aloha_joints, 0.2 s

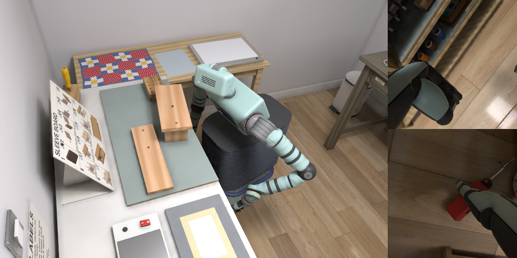R joints 15 21 -31 40 -19 -20 -64, 225 -391 112, 53 -58 -62, -42 46 -78, 23, tips 46 87 63, 22 121 81, 4 125 91. L joints -12 49 -17 117 32 -46 25, 264 319 339, -28 12 -95, -88 38 30, 0, tips 18 -37 68, 15 -39 104, 5 -37 62. Torso joints 5. Base. Camera 1049 866 1867, -43 -57 -70, -82 57 5
[-0.204, 0.862, -0.301, 2.048, 0.561, -0.811, 0.438, 0.00, 0.018, -0.037, 0.068, 0.015, -0.039, 0.104, 0.005, -0.037, 0.062, 0.269, 0.373, -0.538, 0.706, -0.333, -0.346, -1.123, 0.28, 0.046, 0.087, 0.063, 0.022, 0.121, 0.081, 0.004, 0.125, 0.091, 0.005, 0.000, 0.000, 0.000]

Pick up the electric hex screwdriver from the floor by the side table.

[-0.204, 0.862, -0.301, 2.048, 0.561, -0.811, 0.438, 0.00, 0.018, -0.037, 0.068, 0.014, -0.040, 0.104, 0.005, -0.037, 0.062, 0.266, 0.374, -0.542, 0.721, -0.320, -0.360, -1.127, 0.29, 0.046, 0.088, 0.063, 0.022, 0.122, 0.080, 0.003, 0.129, 0.085, 0.005, 0.000, 0.000, 0.001]
